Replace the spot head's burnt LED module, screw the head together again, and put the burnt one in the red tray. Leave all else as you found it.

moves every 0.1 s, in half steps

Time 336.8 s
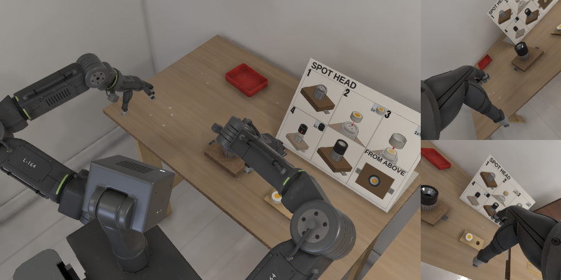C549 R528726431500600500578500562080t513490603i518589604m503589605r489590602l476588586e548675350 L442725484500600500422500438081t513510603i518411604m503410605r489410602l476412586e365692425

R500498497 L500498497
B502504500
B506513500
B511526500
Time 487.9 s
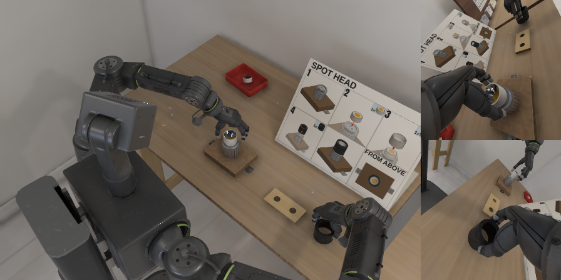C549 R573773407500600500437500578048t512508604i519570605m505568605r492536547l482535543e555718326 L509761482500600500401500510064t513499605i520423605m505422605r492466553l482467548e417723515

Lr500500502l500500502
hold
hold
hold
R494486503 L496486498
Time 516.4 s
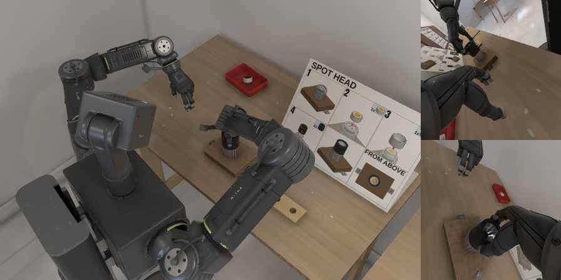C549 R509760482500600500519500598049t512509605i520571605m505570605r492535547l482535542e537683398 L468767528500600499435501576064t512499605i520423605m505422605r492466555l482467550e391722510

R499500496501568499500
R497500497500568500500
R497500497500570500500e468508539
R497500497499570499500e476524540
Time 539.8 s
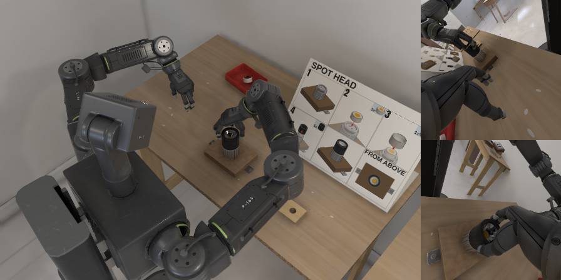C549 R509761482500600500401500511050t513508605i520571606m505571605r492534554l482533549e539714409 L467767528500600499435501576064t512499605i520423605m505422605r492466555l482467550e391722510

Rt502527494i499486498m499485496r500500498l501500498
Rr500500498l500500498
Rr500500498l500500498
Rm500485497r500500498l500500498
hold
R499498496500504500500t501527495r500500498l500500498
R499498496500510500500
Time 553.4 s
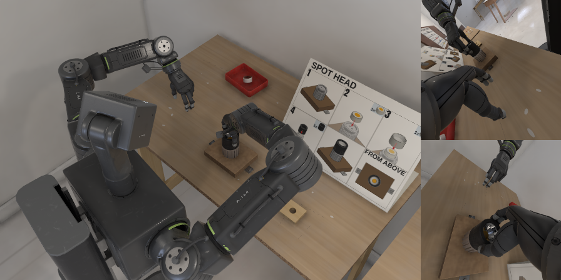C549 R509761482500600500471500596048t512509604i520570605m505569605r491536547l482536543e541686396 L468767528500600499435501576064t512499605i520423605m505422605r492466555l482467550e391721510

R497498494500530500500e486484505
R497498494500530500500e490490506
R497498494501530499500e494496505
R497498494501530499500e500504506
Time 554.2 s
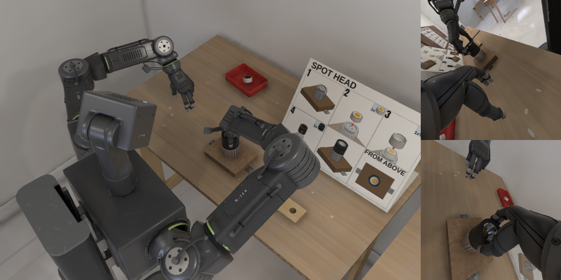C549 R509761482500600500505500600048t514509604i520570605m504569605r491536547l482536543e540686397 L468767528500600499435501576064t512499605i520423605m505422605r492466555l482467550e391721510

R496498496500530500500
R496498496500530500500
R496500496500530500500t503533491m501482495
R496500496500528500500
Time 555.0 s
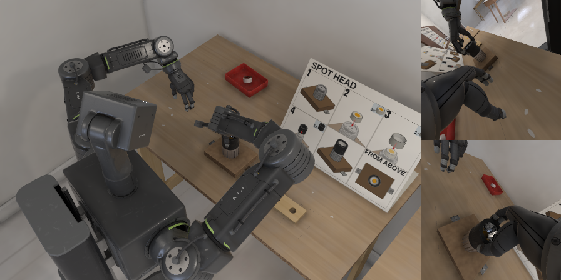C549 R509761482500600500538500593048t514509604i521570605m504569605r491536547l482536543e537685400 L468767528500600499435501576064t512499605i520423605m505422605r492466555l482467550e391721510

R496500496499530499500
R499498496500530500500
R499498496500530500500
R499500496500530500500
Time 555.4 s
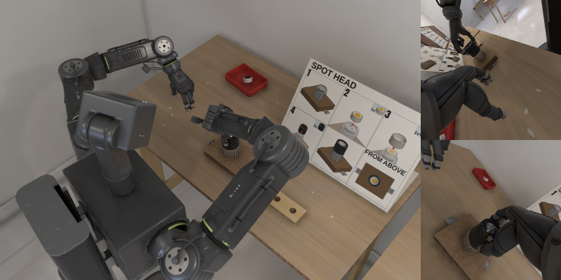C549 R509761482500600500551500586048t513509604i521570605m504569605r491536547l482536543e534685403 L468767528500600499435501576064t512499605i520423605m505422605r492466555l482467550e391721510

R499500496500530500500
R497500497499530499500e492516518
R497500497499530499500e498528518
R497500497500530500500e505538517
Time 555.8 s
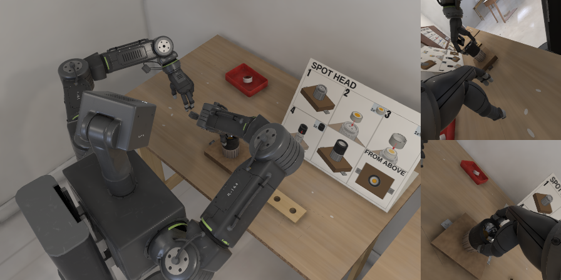C549 R509761481500600500567500575048t513509604i520570605m505569605r491536547l482536543e533687406 L467767528500600499435501576064t512499605i520423605m505422605r492466555l482467550e391721510

R499500496500528500500e506540519
R499500496500528500500e506542519
R497500497500530500500e505544520
R497500497500530500500
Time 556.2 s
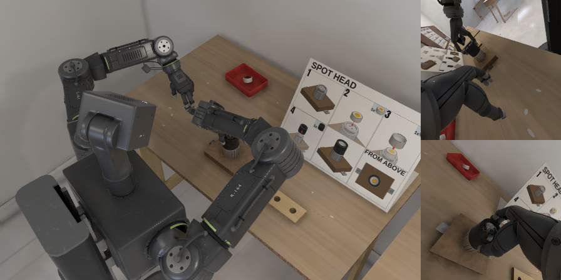C549 R509761481500600500578500562048t513509604i520570605m505569605r491536547l482536543e534693408 L467767528500600499435501576064t512499605i520423605m505422605r492466555l482467550e391721510

R497500497500530500500t502533491e483510520
R499500496499530499500e470490521
R499500496499530499500e463478519
R499500496500530500500e462476518
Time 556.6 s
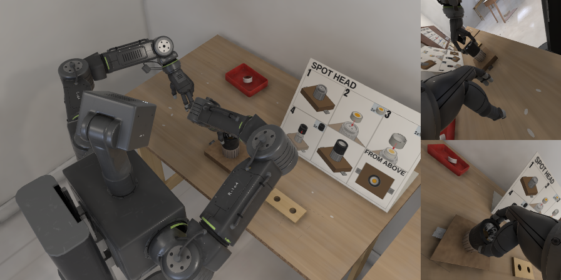C549 R509761481500600500588500548048t511509604i521570605m505569605r491536547l482536543e531693411 L467767528500600499435501576064t512499605i520423605m505422605r492466555l482467550e391721510

R499500496500528500500e462478518
R499498496500524500500t506533492i497481497e466482516
R499498496500520500500
R499498496500514500500
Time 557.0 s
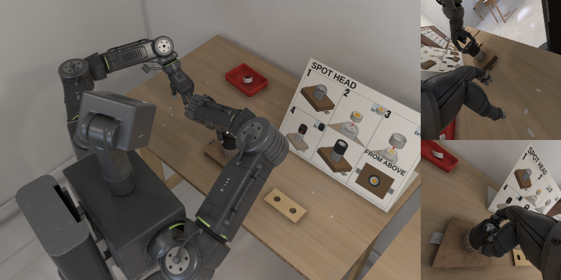C549 R509761481500600500593500535048t510509604i521570605m505569605r491536547l482536543e525689413 L468767528500600499435501576064t512499605i520423605m505422605r492466555l482467550e391721510

Re487496506
hold
Rt507534491
hold
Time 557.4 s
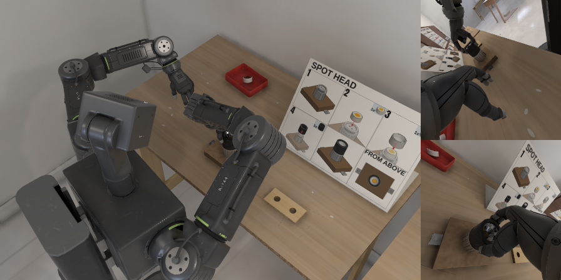C549 R509761481500600500595500533048t511509604i521570605m505569605r491536547l482536543e524688414 L468767528500600499435501576064t512499605i520423605m505422605r492466555l482467550e391721510

hold
R499500496500504500500t508534491
R500500497500508500500
R500500497500510500500e488498508
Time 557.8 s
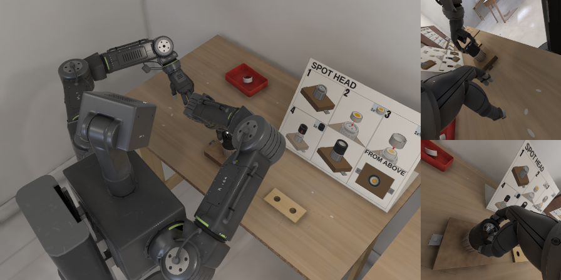C549 R509761481500600500595500531048t511509604i521570605m505569605r491536547l482536543e524688414 L468767528500600499435501576064t512499605i520423605m505422605r492466555l482467550e391721510

R500500497500510500500
R500500497500510500500
R500500497500510500500e485496508
R500500497500510500500
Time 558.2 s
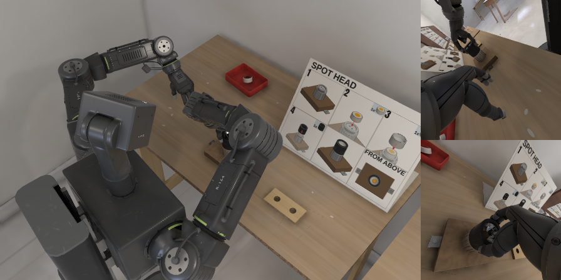C549 R509761481500600500597500526048t511509604i521570605m505569605r491536547l482536543e522688415 L468767528500600499435501576064t512499605i520423605m505422605r492466555l482467550e391721510

R500498497500510500500t509534491i497481497e483494508
R499500496500510500500
R499500496500512500500
R499500496500512500500e485498508
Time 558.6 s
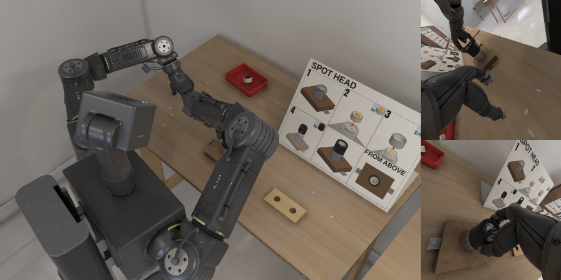C549 R509761481500600500598500521048t512509604i521570605m505569605r491536547l482536543e520686415 L468767528500600499435501576064t512499605i520423605m505422605r492466555l482467550e391721510

R500498497500512500500
R500498497500510500500e483496508
R500498497500510500500
R500498497500510500500
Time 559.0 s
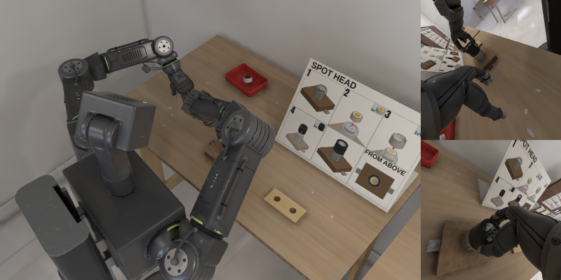C549 R509761481500600500599500516048t513509604i521570605m505568605r491536547l482536543e518685416 L467767528500600499435501576064t512499605i520423605m505422605r492466555l482467550e391721510

R500500497500510500500e485498508
hold
R500498497500506500500
hold
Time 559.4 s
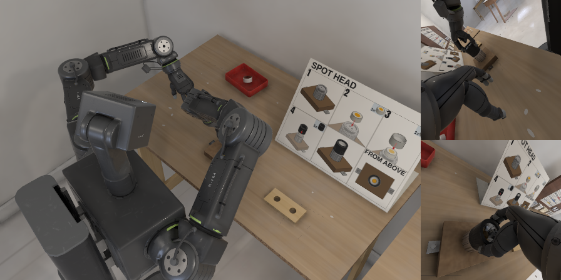C549 R509761481500600500599500513048t512509604i521569605m505569605r491536547l482536543e516685417 L467767528500600499435501576064t512499605i520423605m505422605r492466555l482467550e391721510

hold
hold
R499500496501506501500t510535491
R499500496501508501500
R500500497500510500500e487500506
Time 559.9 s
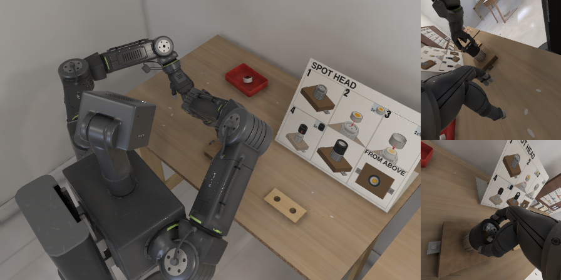C549 R509761481500600500599500511048t511509604i521569605m506569605r491536547l482536543e516685417 L468767528500600499435501576064t512499605i520423605m505422605r492466555l482467550e391721510

R500500497500510500500
R500500497500510500500
R500500497500510500500
R500500497500510500500t512535491i496481497e487500506
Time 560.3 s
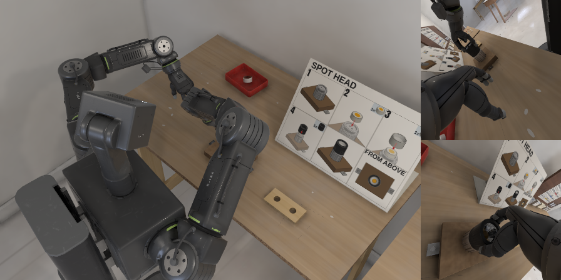C549 R509761481500600500600500507047t510509604i521569605m506569605r491536547l482536543e515684417 L467767528500600499435501576064t512499605i520423605m505422605r492466555l482467550e391721510

hold
hold
R500500497500506500500t514535491i497482497
R500498497500500500500
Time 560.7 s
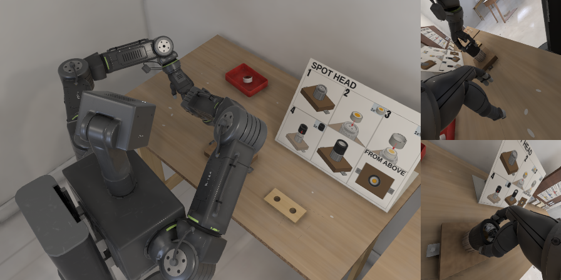C549 R509761481500600500600500506047t510508604i520569605m506568605r491536547l482536543e514684418 L467767528500600499435501576064t512499605i520423605m505422605r492466555l482467550e391721510

hold
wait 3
Rt510524496i498488499m499488498
Rt503506500i499497500m500497500
Rt500499500i500501500m500501500
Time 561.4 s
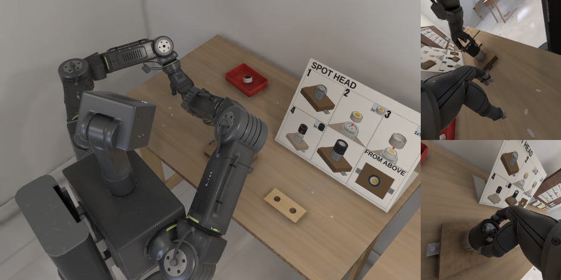C549 R509761481500600500600500507049t510507604i520570605m506569605r491536547l482536543e514684417 L468767528500600499435501576064t512499605i520423605m505422605r492466555l482467550e391721510

Rt500499500i500501500m500501500
Rt501499500i500502500m500502500
Rt501498500i500503500m500502500
Rt502493500i500507500m500507500r500500501l500500501
Rt502489500i500511500m500511500r500497503l500498504
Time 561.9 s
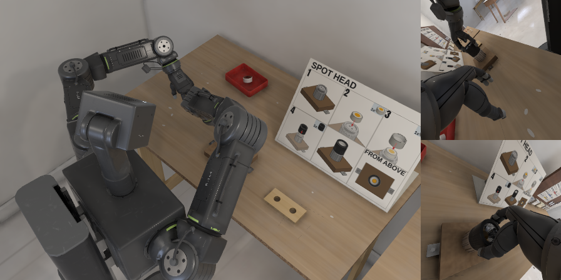C549 R509761481500600500600500506056t511504604i520574605m506572605r491536547l482536543e514684418 L467767528500600499435501576064t512499605i520423605m505422605r492466555l482467550e391721510

Rt501487500i500514500m500515500r500499504l500499503
Rt501489499i500511499m500513500r500498504l501498504
Ri500507499r500500505l500500502
hold
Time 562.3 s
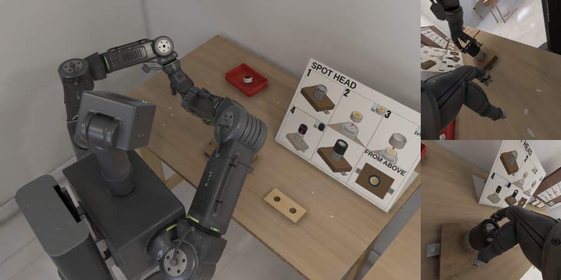C549 R509761481500600499600500506080t512490603i520588604m506588606r491534552l482534547e514684418 L467767528500600499435501576064t512499605i520423605m505422605r492466555l482467550e391721510

Rr500500503l500500501
Rl500500501
Rr500500501
Rl500500501
hold
Rl501499502
hold
Rl501500501
Lt500501500i500498500m500499500
R500492497500496500500 L499494496500498500500t500507500i500493500m500493500
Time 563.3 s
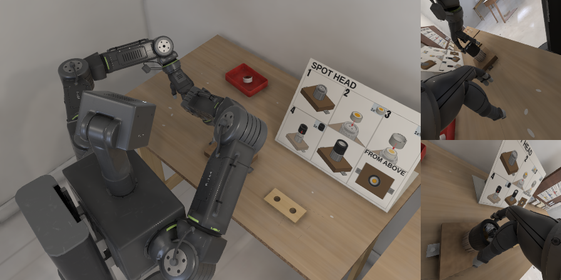C549 R509761481500600499600500506080t513489603i520590604m506589606r491534555l482533550e514684418 L467767528500600499435501576065t512499605i520422605m505422605r492466555l482467550e391721510

R500480497500490500500 L496490496500494500500t500511499i499491500m500488500
R500458497501482501500l500499500e518486481 L493484493500490500500
R499438496501474501500 L491476492500484500500i500495499
R505430488501468501500e542474460 L489470491500480500500i500497499
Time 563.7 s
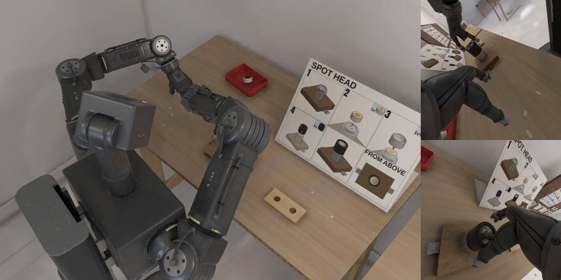C549 R509756481500600500599500515080t513489603i520590604m506589606r491534555l482533550e516681415 L467765527500600499431501573081t512509604i520413605m505411605r492466555l482467550e389721509

R513432472501462499500e558476448 L488466489500478500500
R525444450500460500500 L487466488500476500500
R535456431500458500500e567462413 L488466487500476500500
R542466417500458500500 L488464487500476500500
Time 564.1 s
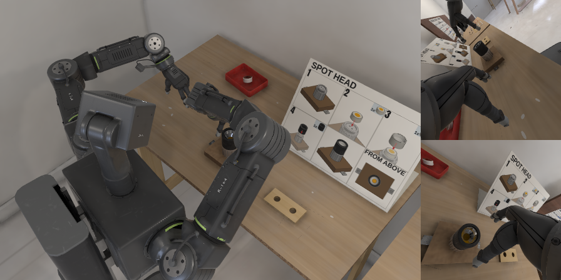C549 R512746475500600500593500537080t513489603i520590604m506589606r491534555l482532550e526676404 L465760526500600499422501563081t512510603i520411604m505410605r492466555l482467550e384719507

R543470410500458500500 L487464488500476500500
R544472408500460500500e565478383 L485464489500476500500
R545474409499460501500 L485466489500476500500
R545474409499460501500 L487464488500476500500
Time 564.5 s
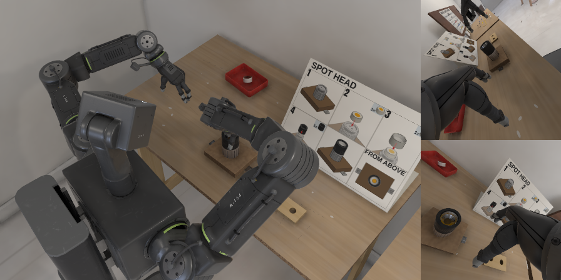C549 R520741461500600501582500558080t513489603i520590604m506589606r491534555l482532550e537671385 L462754525500600499414501551081t512510603i520411604m505410605r492466555l482467550e379718504

R545474409499458501500 L487466488500476500500
R545474406499458501500e549516363 L485466489500476500500
R545474406500460500500 L485464489500476500500
R546474408500460500500 L485464489500474500500
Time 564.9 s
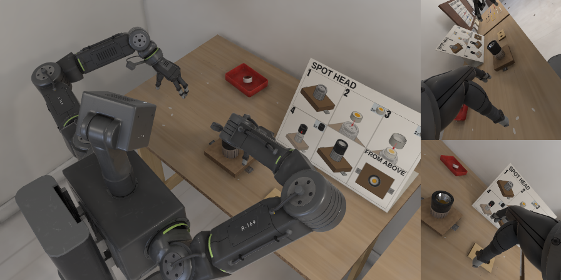C549 R527737446499600500565500576080t513489603i520590604m506589606r491534555l482532550e546674361 L460748523500600499408501538081t512510603i520411604m505410605r492466555l482467550e375718502

R545474409500460500500 L487466488500474500500
R543474413497460500500 L488468489500476500500
R540476422497464500500 L488470489500480500500
R532480437500472500500 L491476492500484500500
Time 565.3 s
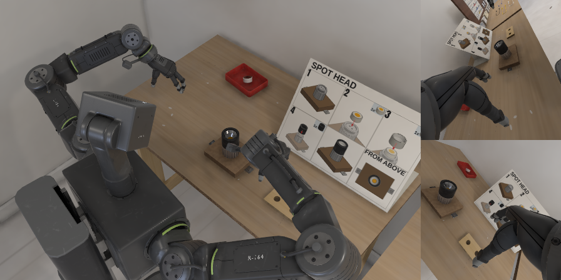C549 R534733431500600500546500589080t513489603i520590604m506589606r491534555l482532550e549682339 L458743522500600499403501525081t512510603i520411604m505410605r492466555l482467550e371717499

R523486453500480500500e495532435 L492482494500488500500
R513492470500488500500 L496488496
L497494497
hold
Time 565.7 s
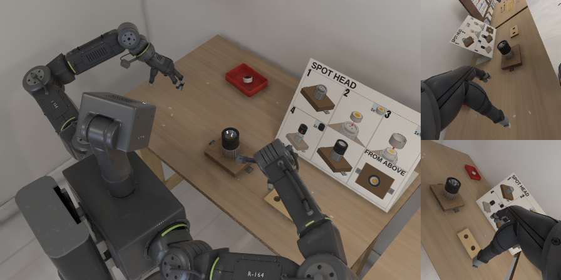C549 R537731425500600501538500593080t513489603i520590604m506589606r491534555l482532550e549687330 L457741521500600499402501520081t512510603i520411604m505410605r492466555l482467550e370717498

R500498497
hold
hold
hold
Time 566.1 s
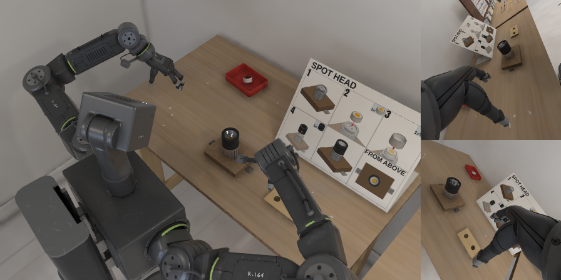C549 R538731425499600500538500593080t513489603i520590604m506589606r491534555l482532550e548687330 L457741521500600499402501520081t512510603i520411604m505410605r492466555l482467550e370717498

hold
hold
hold
hold
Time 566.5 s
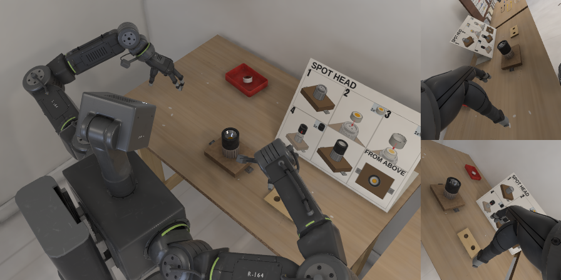C549 R538731425499600500538500593080t513489603i520590604m506589606r491534555l482532550e548687330 L457741521500600499402501520081t512510603i520411604m505410605r492466555l482467550e370717498

done
